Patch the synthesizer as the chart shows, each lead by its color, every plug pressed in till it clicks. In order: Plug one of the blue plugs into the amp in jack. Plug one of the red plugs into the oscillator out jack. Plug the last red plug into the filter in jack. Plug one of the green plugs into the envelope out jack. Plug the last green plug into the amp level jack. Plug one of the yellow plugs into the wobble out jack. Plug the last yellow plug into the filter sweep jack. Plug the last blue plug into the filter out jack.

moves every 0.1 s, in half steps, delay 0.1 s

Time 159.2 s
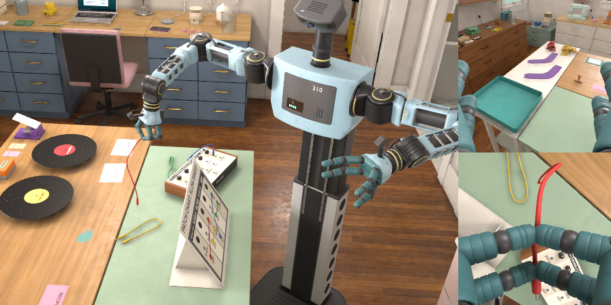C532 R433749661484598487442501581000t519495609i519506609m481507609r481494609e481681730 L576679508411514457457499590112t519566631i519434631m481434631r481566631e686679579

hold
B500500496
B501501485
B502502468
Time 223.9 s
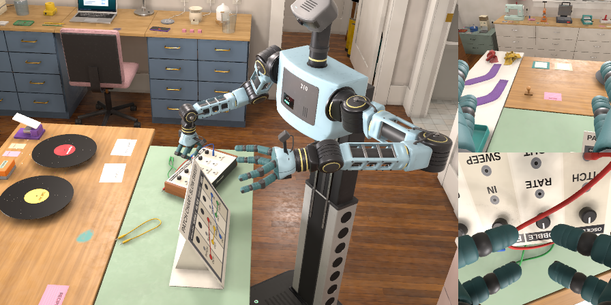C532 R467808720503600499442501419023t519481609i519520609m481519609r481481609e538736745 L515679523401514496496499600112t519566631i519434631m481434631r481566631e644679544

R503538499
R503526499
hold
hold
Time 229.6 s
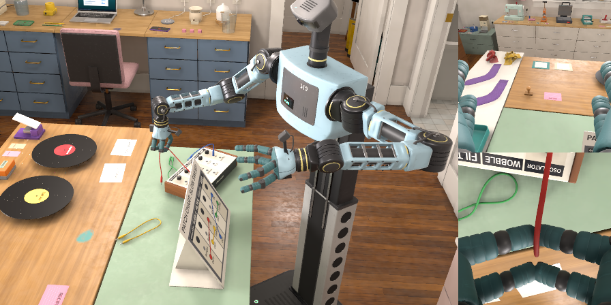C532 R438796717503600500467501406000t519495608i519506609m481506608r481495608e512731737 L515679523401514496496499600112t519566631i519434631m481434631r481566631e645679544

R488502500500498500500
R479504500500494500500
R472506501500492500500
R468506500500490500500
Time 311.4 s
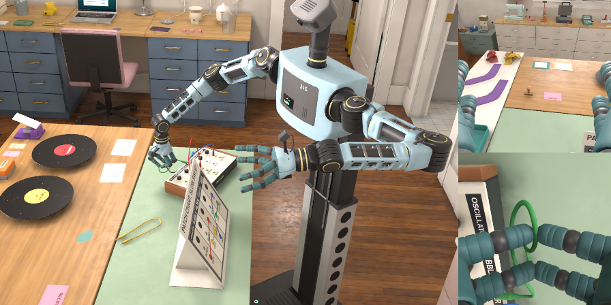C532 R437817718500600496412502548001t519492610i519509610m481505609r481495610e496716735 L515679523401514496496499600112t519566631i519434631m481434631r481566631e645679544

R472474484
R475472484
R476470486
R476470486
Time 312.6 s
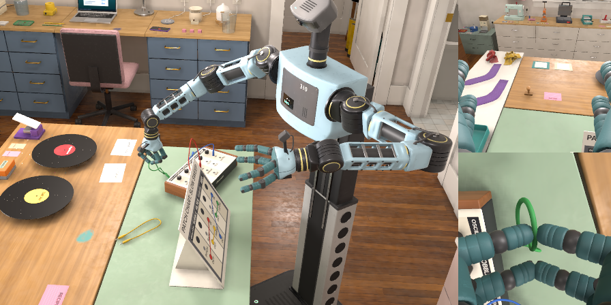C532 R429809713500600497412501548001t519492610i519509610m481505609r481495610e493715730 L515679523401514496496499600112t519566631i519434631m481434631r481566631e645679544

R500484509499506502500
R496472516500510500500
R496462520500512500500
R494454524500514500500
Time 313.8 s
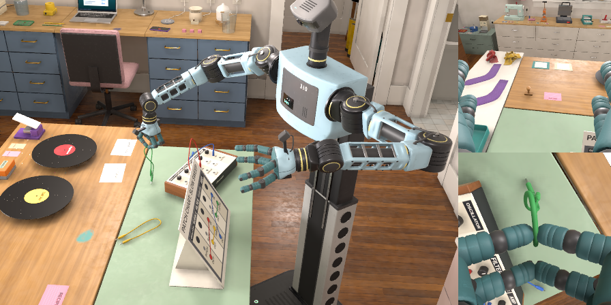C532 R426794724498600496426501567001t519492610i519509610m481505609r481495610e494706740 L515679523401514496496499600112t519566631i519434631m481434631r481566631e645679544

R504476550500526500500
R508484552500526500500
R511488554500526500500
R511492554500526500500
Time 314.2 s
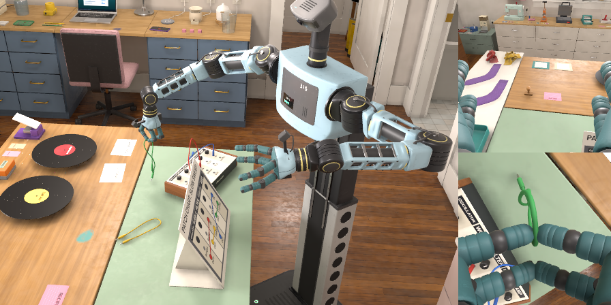C532 R427791732498600497437501578001t519492610i519509610m481505609r481495610e496704744 L515679523401514496496499600112t519566631i519434631m481434631r481566631e645679544

R511492554500526500500
R511492554500528500500
R512492557500528500500
R513494555500526500500
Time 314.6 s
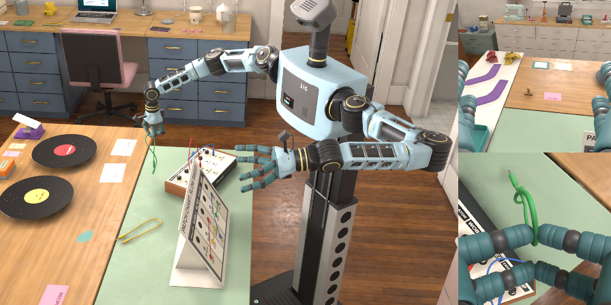C532 R428790740498600497447501585001t519492610i519509610m481505609r481495610e497702746 L515679523401514496496499600112t519566631i519434631m481434631r481566631e645679544

R513498555500526500500
R514500553500524500500
R514502553501524498500
R514502553500524500500
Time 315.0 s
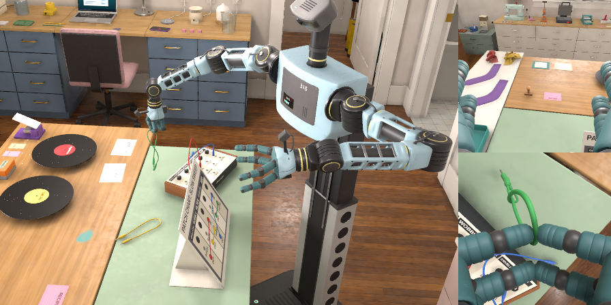C532 R430790748497600497459502591001t519492610i519509610m481505609r481495610e499701748 L515679523401514496496499600112t519566631i519434631m481434631r481566631e645679544

R514502553502524501500
R513500546502520501500
R511500538502516501500
R508498523500510500500
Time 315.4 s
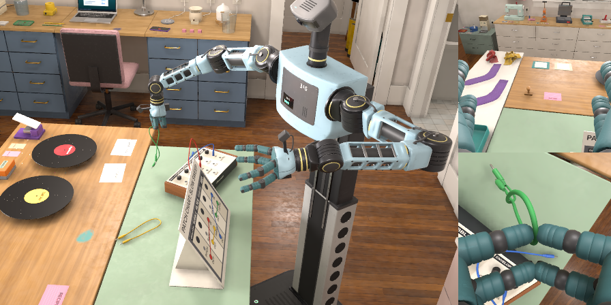C532 R431790756497600498470501596001t519492610i519509610m481505609r481495610e500701749 L515679523401514496496499600112t519566631i519434631m481434631r481566631e645679544

R505498512500506500500
hold
hold
hold
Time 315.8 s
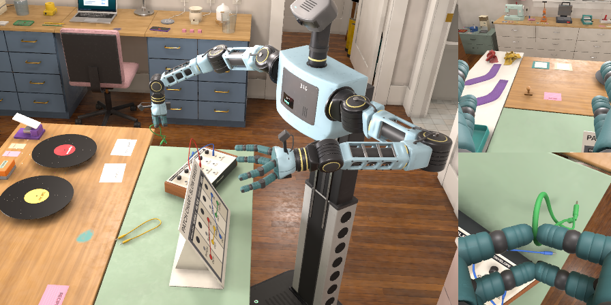C532 R432790758497600498474501597001t519492610i519509610m481505609r481495610e500701749 L515679523401514496496499600112t519566631i519434631m481434631r481566631e645679544

hold
hold
hold
hold
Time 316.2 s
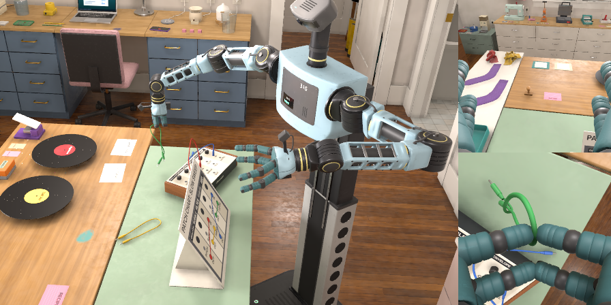C532 R432790758497600498474501597001t519492610i519509610m481505609r481495610e500701749 L515679523401514496496499600112t519566631i519434631m481434631r481566631e645679544

hold
hold
hold
hold
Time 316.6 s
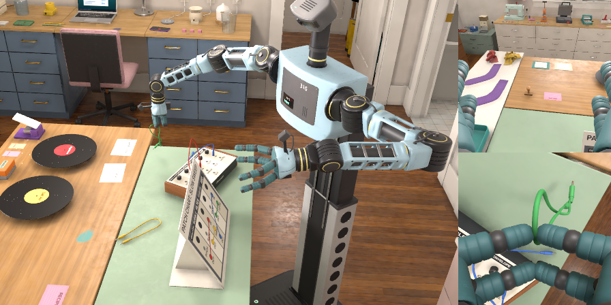C532 R432790758497600498474501597001t519492610i519509610m481505609r481495610e500701749 L515679523401514496496499600112t519566631i519434631m481434631r481566631e645679544

hold
hold
hold
hold
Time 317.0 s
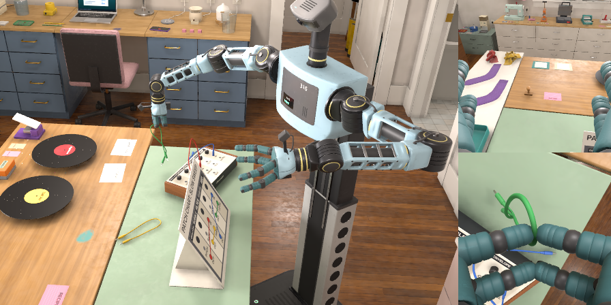C532 R432790758497600498474501597001t519492610i519509610m481505609r481495610e500701749 L515679523401514496496499600112t519566631i519434631m481434631r481566631e645679544

hold
hold
hold
hold
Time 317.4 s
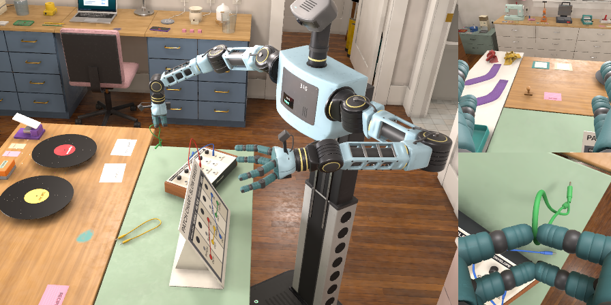C532 R432790758497600498474501597001t519492610i519509610m481505609r481495610e500701749 L515679523401514496496499600112t519566631i519434631m481434631r481566631e645679544

hold
hold
hold
hold
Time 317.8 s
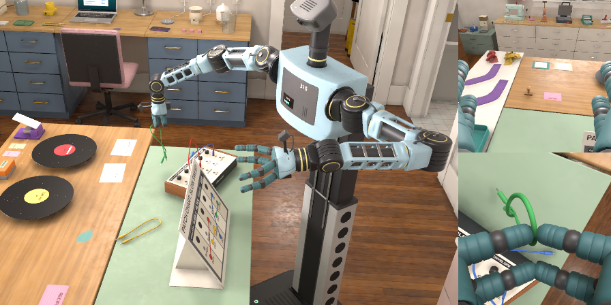C532 R432790758497600498474501597001t519492610i519509610m481505609r481495610e500701749 L515679523401514496496499600112t519566631i519434631m481434631r481566631e645679544

hold
hold
hold
hold
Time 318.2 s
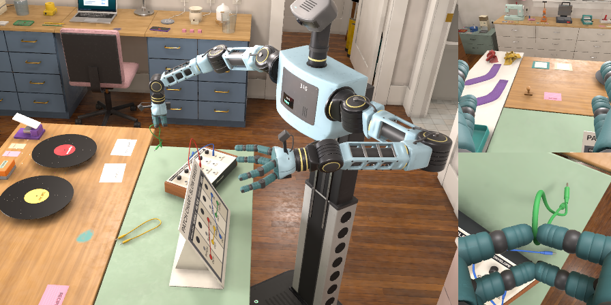C532 R432790758497600498474501597001t519492610i519509610m481505609r481495610e500701749 L515679523401514496496499600112t519566631i519434631m481434631r481566631e645679544

hold
hold
hold
hold
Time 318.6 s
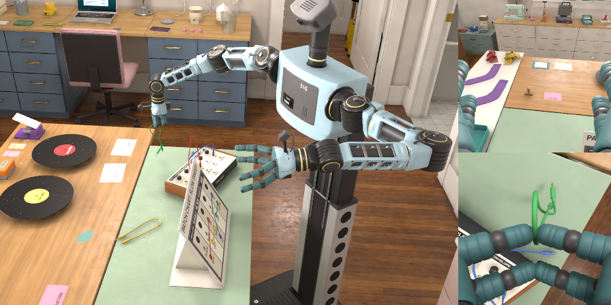C532 R432790758497600498474501597001t519492610i519509610m481505609r481495610e500701749 L515679523401514496496499600112t519566631i519434631m481434631r481566631e645679544

hold
hold
hold
hold
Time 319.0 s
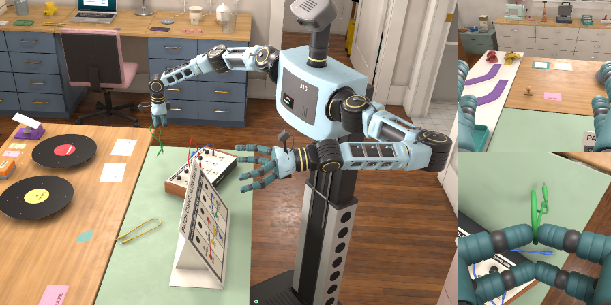C532 R432790758497600498474501597001t519492610i519509610m481505609r481495610e500701749 L515679523401514496496499600112t519566631i519434631m481434631r481566631e645679544

hold
hold
hold
hold
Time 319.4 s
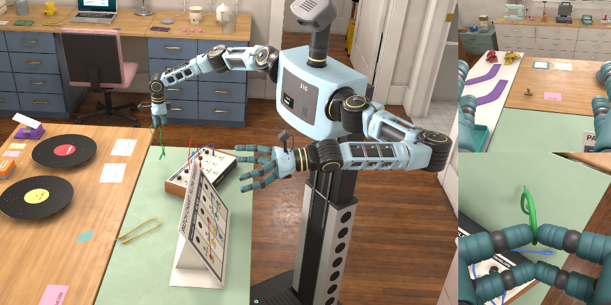C532 R432790758497600498474501597001t519492610i519509610m481505609r481495610e500701749 L515679523401514496496499600112t519566631i519434631m481434631r481566631e645679544

hold
hold
hold
hold
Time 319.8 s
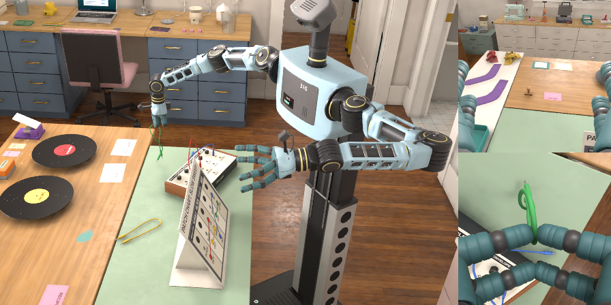C532 R432790758497600498474501597001t519492610i519509610m481505609r481495610e500701749 L515679523401514496496499600112t519566631i519434631m481434631r481566631e645679544

hold
hold
hold
hold
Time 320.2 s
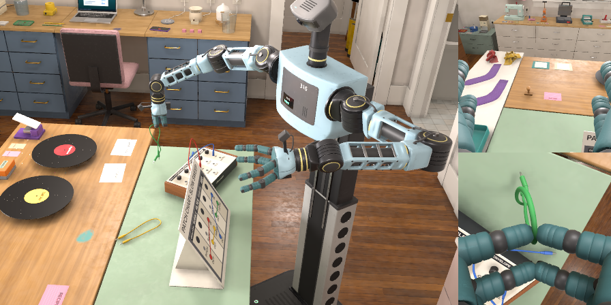C532 R432790758497600498474501597001t519492610i519509610m481505609r481495610e500701749 L515679523401514496496499600112t519566631i519434631m481434631r481566631e645679544

hold
hold
hold
hold
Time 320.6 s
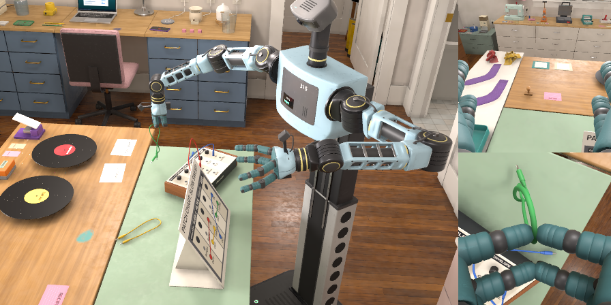C532 R432790758497600498474501597001t519492610i519509610m481505609r481495610e500701749 L515679523401514496496499600112t519566631i519434631m481434631r481566631e645679544

hold
hold
hold
hold
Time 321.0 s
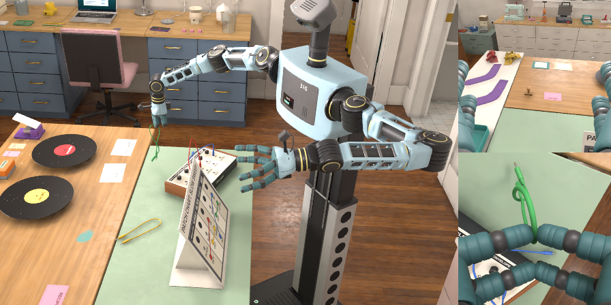C532 R432790758497600498474501597001t519492610i519509610m481505609r481495610e500701749 L515679523401514496496499600112t519566631i519434631m481434631r481566631e645679544

hold
hold
hold
hold
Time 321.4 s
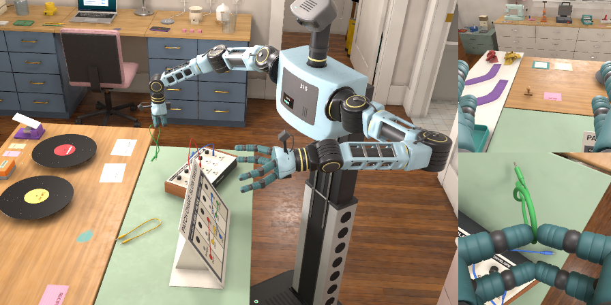C532 R432790758497600498474501597001t519492610i519509610m481505609r481495610e500701749 L515679523401514496496499600112t519566631i519434631m481434631r481566631e645679544

hold
hold
hold
hold
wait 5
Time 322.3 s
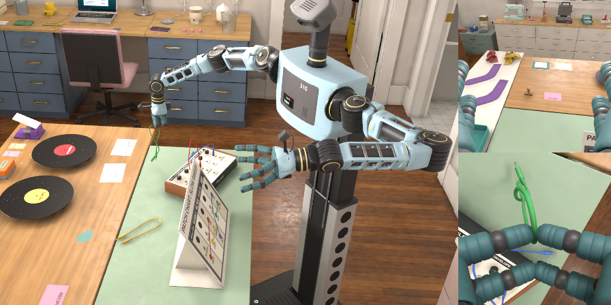C532 R432790758497600498474501597001t519492610i519509610m481505609r481495610e500701749 L515679523401514496496499600112t519566631i519434631m481434631r481566631e645679544

hold
hold
hold
hold
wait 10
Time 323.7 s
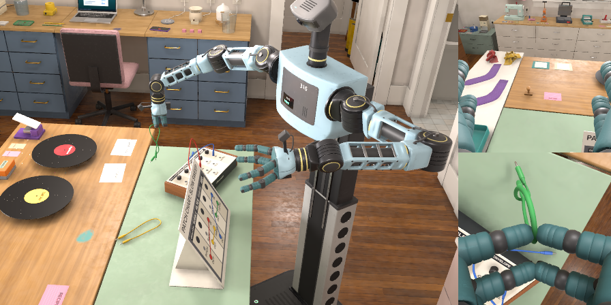C532 R432790758497600498474501597001t519492610i519509610m481505609r481495610e500701749 L515679523401514496496499600112t519566631i519434631m481434631r481566631e645679544

hold
R505506498
R508512498
R512524495
R516530493
R518536492
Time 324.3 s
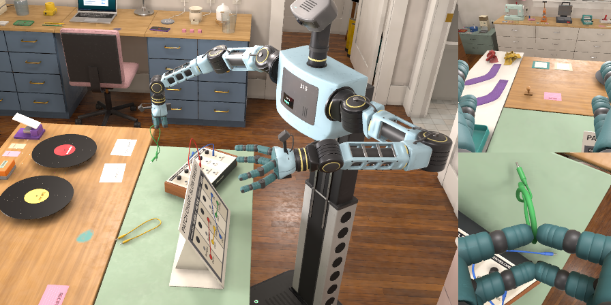C532 R432793757497600498474501597001t519492610i519509610m481505609r481495610e500702749 L515679523401514496496499600112t519566631i519434631m481434631r481566631e645679544

R519538490
R518538487
R517538482
R514538478
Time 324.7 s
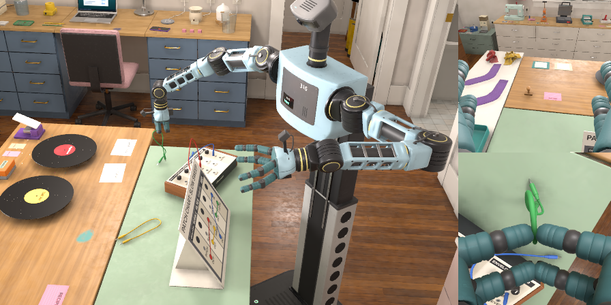C532 R435799755497600498474501597001t519492610i519509610m481505609r481495610e500705749 L515679523401514496496499600112t519566631i519434631m481434631r481566631e645679544

R515536476
R515536476
R514536476
R512534475
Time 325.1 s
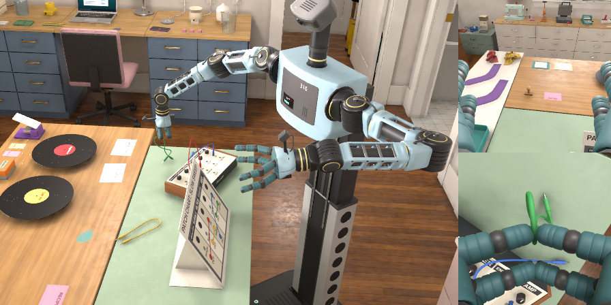C532 R437805752497600498474501597001t519492610i519509610m481505609r481495610e501707747 L515679523401514496496499600112t519566631i519434631m481434631r481566631e645679544

R508534473
R508532470
R506532469
R507530467
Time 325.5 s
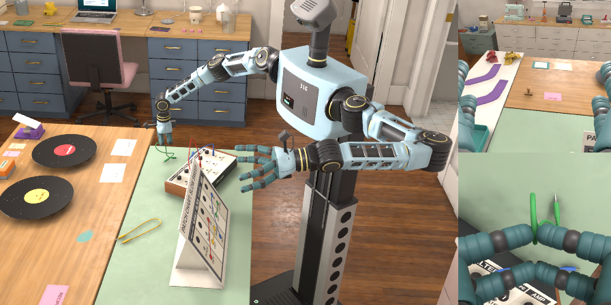C532 R438810748497600498474501597001t519492610i519509610m481505609r481495610e500710745 L515679523401514496496499600112t519566631i519434631m481434631r481566631e645679544

R507530467
R507530467
R506530469
R506530469
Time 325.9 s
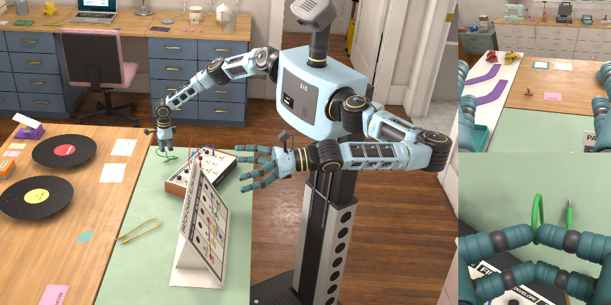C532 R439815743497600498474501597001t519492610i519509610m481505609r481495610e500713742 L515679523401514496496499600112t519566631i519434631m481434631r481566631e645679544

R507530467
R505530466
R505528466
R506528464
